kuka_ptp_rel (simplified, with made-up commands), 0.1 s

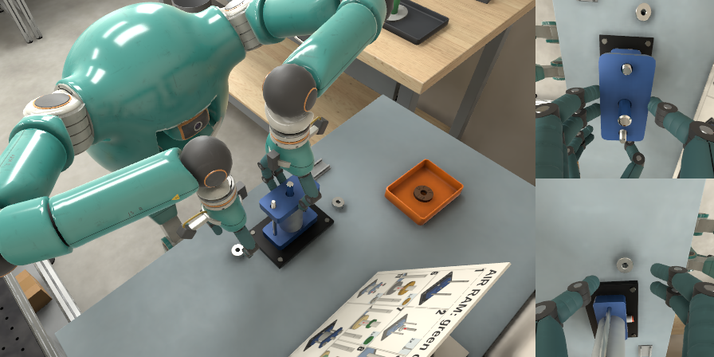R joints 130 68 -77 114 110 -87 -104, 452 -108 64, 0 8 -100, -100 0 0, 57, tips 0 -37 145, 12 37 147, -12 37 147. L joints 144 46 -84 90 -64 93 76, 481 4 128, 0 0 -100, 100 0 0, 48, tips 0 33 145, 12 -32 146, -12 -32 146. Torso joints 330. Base. Camera 807 -303 749, -48 38 -79, 66 75 -4

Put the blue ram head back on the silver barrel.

R: GRIP(58.1)
L: PTP_REL {A1 -0.18, A2 0.02, A3 -0.06, A4 0.20, A5 -0.15, A6 -0.20, A7 0.09}
L: GRIP(33.3)
